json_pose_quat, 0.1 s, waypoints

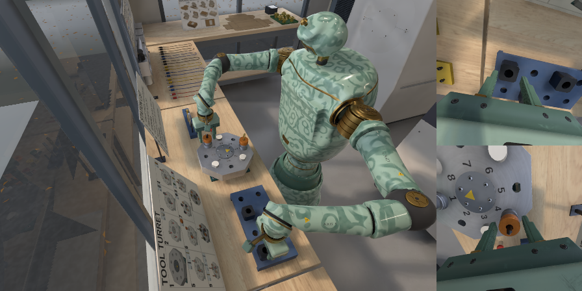R 538 -68 926, 1 1 -100, 100 8 1, 53. L 478 447 902, 0 0 -100, -1 -100 0, 48. Base. Camera 674 628 1621, -18 -66 -73, -96 29 -3
{"right": {"position": [0.538, -0.068, 0.926], "rotation": [0.001, -0.679, -0.734, -0.005], "gripper": 0.053}, "left": {"position": [0.478, 0.447, 0.902], "rotation": [0.001, -1.000, 0.003, -0.002], "gripper": 0.048}, "base": [0.000, 0.000, 0.000]}

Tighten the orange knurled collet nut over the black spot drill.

{"right": {"position": [0.537, -0.069, 0.926], "rotation": [0.000, -0.364, -0.931, -0.002]}, "left": {"position": [0.478, 0.446, 0.903]}}
